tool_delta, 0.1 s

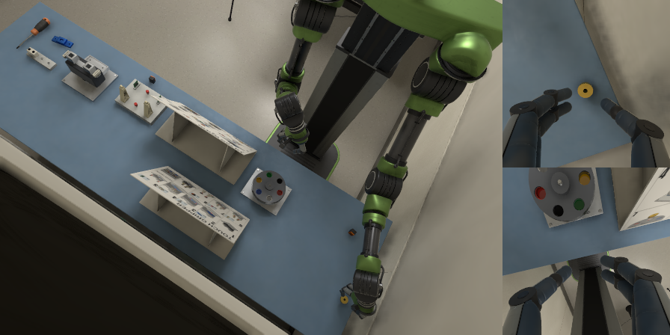R 278 1135 508, 0 100 0, -75 0 66, 41, tips 0 -30 145, 12 29 147, -12 29 147. L 517 1264 -63, 0 100 0, 44 0 -90, 41, tips 0 30 145, 12 -29 146, -12 -28 147. Base. Camera 1328, 10 93 34, 99 -11 0

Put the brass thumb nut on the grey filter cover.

R500500500500500500501t500500500i500500500m500500500 L500500504500500500501t500500500i500500500m500500499 B500500500
